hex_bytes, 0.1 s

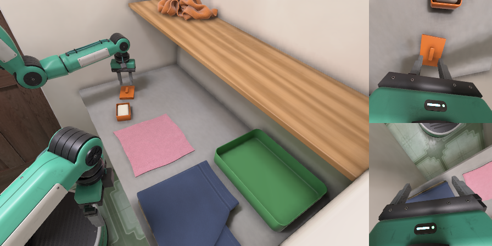R -189 539 255, 0 100 0, -17 0 99, 110. L -272 644 932, -1 100 0, -99 -1 -11, 40. Base. Camera 716, 3 70 71, 100 -5 0

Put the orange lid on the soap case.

8008008008008008000008048038007F080A7FBA2A800800800
